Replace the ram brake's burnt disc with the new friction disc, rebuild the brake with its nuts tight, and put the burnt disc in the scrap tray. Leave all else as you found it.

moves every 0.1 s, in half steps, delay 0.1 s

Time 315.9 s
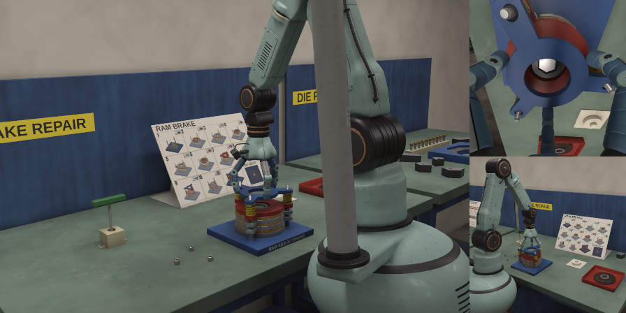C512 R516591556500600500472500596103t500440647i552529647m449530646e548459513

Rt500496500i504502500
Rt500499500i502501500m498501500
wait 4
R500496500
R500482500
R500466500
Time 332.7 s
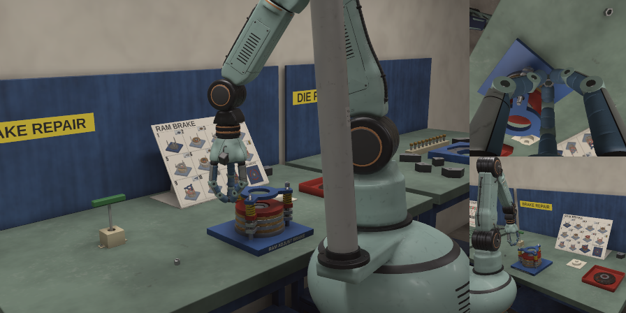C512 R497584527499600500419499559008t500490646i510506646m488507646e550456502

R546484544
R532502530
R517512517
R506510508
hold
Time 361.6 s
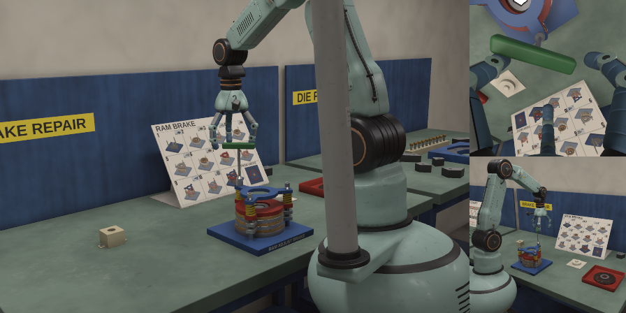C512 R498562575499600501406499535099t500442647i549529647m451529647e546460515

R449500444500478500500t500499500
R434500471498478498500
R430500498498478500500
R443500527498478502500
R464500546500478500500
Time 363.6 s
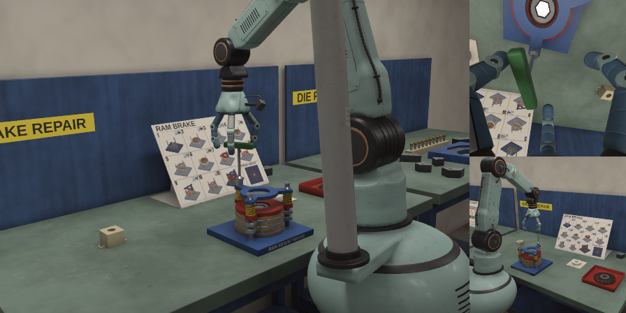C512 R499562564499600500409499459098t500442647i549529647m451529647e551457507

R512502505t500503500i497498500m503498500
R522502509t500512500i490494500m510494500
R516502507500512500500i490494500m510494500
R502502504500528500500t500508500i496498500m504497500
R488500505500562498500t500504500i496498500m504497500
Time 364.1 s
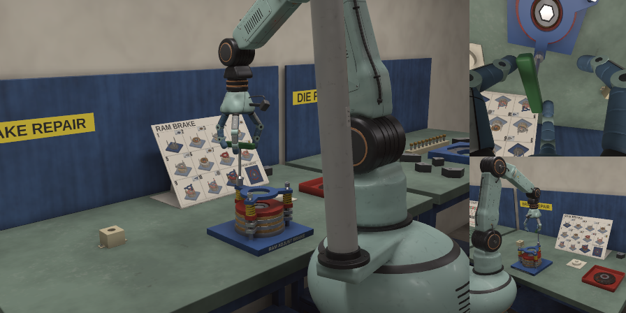C512 R502562566499600500406499466078t500453647i541524647m460524647e552457507

R482500507500594498500t500506499i491495498m509495498
R483500511500608500500t500519496i475485493m525485493
R487500515500608500500t500528492i466480486m534480486
R491500516500610500500t500519495i478487492m522487492
R491498520500612502500t500514497i495497500m505494499
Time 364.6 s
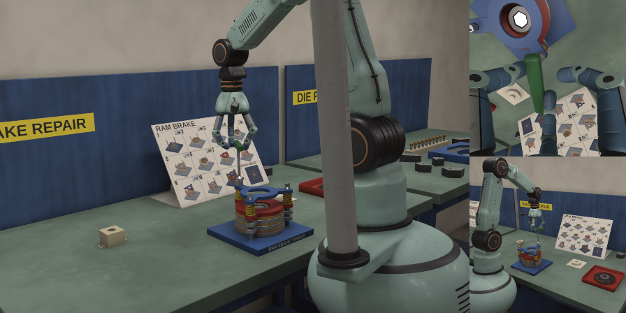C512 R499562568500600500414500552029t500465645i513508638m489512639e549458510

R491500520500612502500t500510499i508505507m489499507
R491502520500604500500t500509499i511507507m482501509
R489504513500566500500t500509498i510506504m478503510
Rt500506498i512507503m469505512
Rt500502498i513508502m462507513
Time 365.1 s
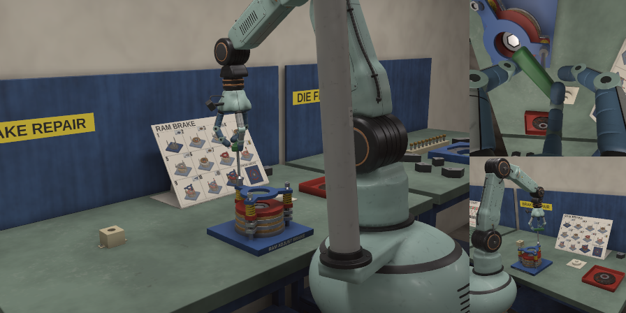C512 R500561572501600500474500596037t500458648i521512644m504512633e548459513

R480504501500512504500i511506502m462508514
Rt500504499i508504501m462508513
R484506501500506504500m465509512
R482506493500470502500t500505499i504502500m465510512
R483508485498430502500t500503499i505503500m464510511
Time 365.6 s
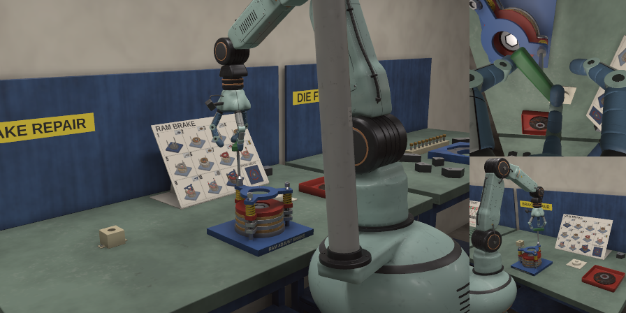C512 R499561572500600501467499594053t500452647i534520646m496516636e548459512

R491510480496408500500t500502499i506503500m469509509
R503504484498402500500t500501500i504503500m480504503
R514496499500398502500m489500501
R521492515500402502500m495499500
R513496515498440500500m499498500
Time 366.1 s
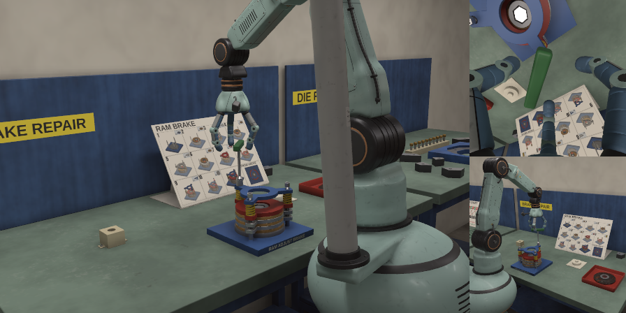C512 R499561570499600501405499532078t500453647i540523646m459524646e549458510

hold
R500500500500498500500
hold
hold
Rt500506500i495497500m505497500
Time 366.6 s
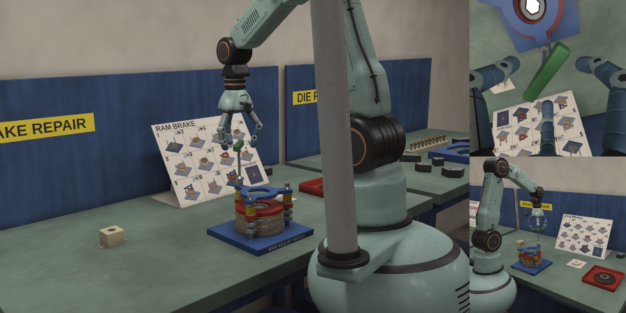C512 R501561571499600500401499514077t500453647i540523646m459523646e550458511

Rt500512500i490494500m510494500
Rt500512500i490494500m510494500
Rt500512500i490494500m510494500
Rt500512500i490494500m510494500
Rt500512500i490494500m510494500
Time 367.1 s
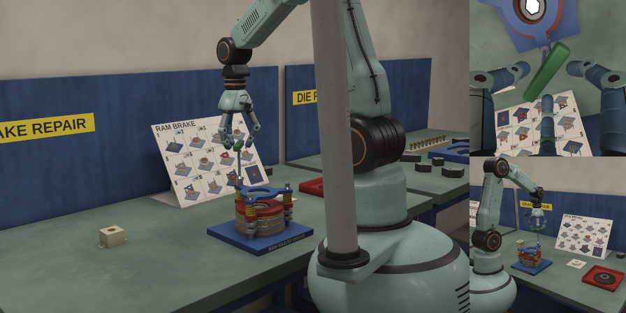C512 R501561571499600500401499515049t500469647i528517646m471516646e550458511

Rt500512500i490494500m510494500
Rt500511500i490494500m511494500
Rt500506500i494496500m509495500
Rt500500499i501500500m505497500
Rt500509496i493494496m507494496
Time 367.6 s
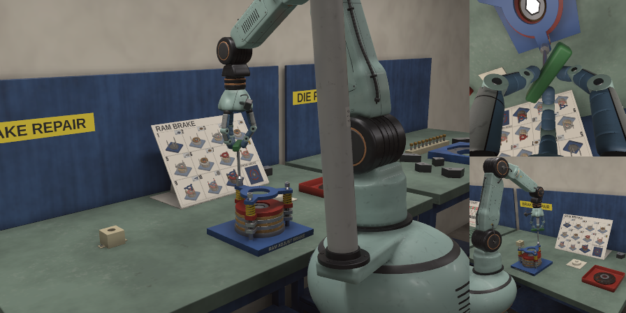C512 R501561571499600500401499515024t500480648i517511647m484511648e550458511

Rt500521490i479486487m519487487
Rt500530483i468481477m529481477
Rt500531481i473480478m526480477
R500496500t500529483i483481485m517481484
R498478500500502500500t500528484i486481487m515481486
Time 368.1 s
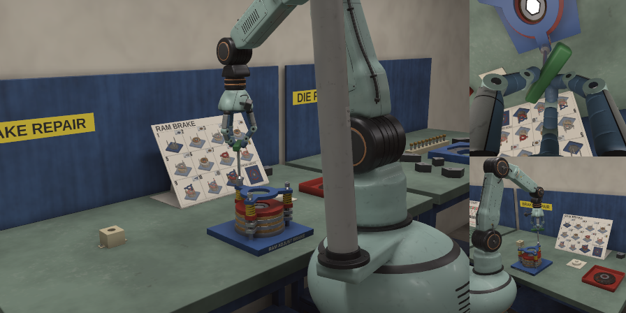C512 R501561571499600500401499515011t500482647i505509642m494509643e550458511

R502460500500512500500i488481487m513481487
R516456497500546500500t500527485i489481488m512481488
R532464494500582500500i490481489m510481489
R546470490500600500500t500527485i491482490m509481490
R557476485500604500500i492482491m508481491
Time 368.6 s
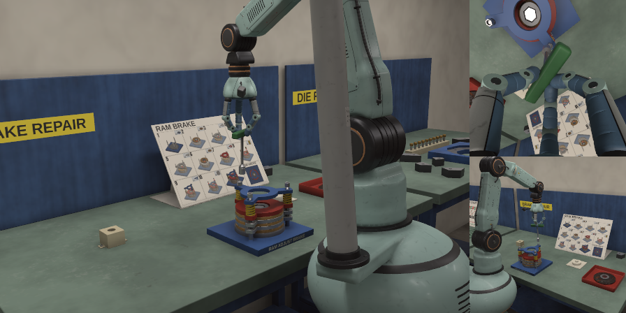C512 R505552571499600500417499555011t500481647i506509643m494509643e554456507

R565482481500604500500t500526485i494482491m507482491
R569486480498602500500i495482492m506482491
R569490480498604498500i496482493m505482492
R569494478500604498500
R567498477500604498500
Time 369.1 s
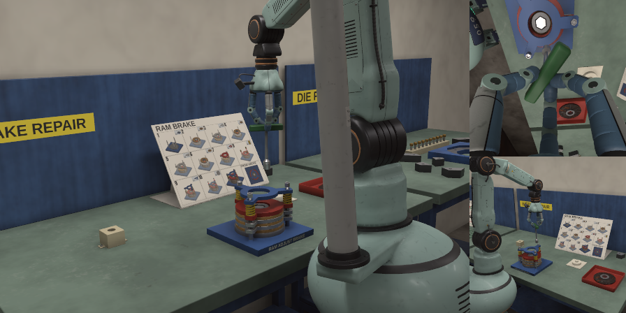C512 R524548565499600500501500600011t500480647i506508643m494508643e563454495

R565504477498602500500t500527485i496481493m504481493
R555510481498596500500
R541516486500584498500t500528484i498481493m503481493
R524516491500564498500
R510514496500542498500t500527485i499482494m502481494
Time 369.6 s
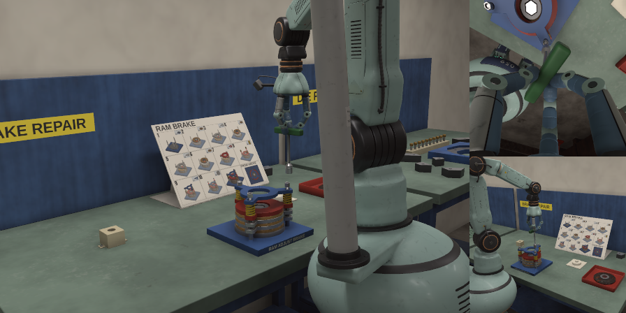C512 R538550560499600500578501563011t500480647i506508643m493508643e567453484

R502508498500522498500
Rm502482494
hold
Rt500524488i486488489m515488488
R500500500m514488488
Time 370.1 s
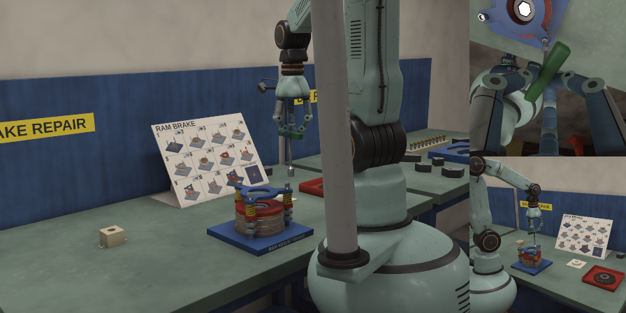C512 R539552559500600500586500551011t500480648i506508643m493508643e567453484

R496508502498496502500
R492516504498494504500
R492516504498496504500
R496512502498498502500
R498506502
